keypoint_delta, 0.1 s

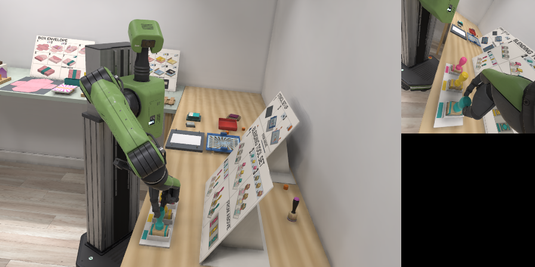R -57 575 800, -1 100 -4, 48 4 88, 12, tips 10 27 124, 21 63 125, 7 44 72, -10 41 64. Base. Camera 675, 4 39 92, 100 -10 0

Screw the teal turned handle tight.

R500500500506501510495500489t509513496i496490496m500500499r500500500
